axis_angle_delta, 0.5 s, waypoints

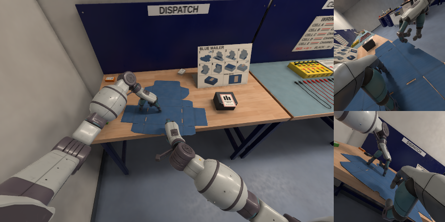R 518 11 24, 46 8 -89, 87 15 46, 22, tips 24 29 133, 25 87 135, 8 54 93. L 691 144 19, 0 -1 -100, 1 100 -1, 79, tips 21 10 153, 21 -123 154, 9 -54 93. Base. Camera 101 4 696, 65 3 -76, 5 -100 0

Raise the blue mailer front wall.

right position: 0.6 0.0 0.2; rotation: 0.12 -0.99 0.04 0.1; gripper: 2.1; index: 0.0 -0.1 0.0; middle: 0.1 0.0 0.0
left position: 0.0 0.1 -1.4; rotation: 0.90 0.35 0.25 0.6; gripper: 8.2; thumb: 0.2 0.1 0.0; index: 0.2 -0.3 -0.1; middle: 0.0 0.0 0.0
base: 0.0 0.0 0.0
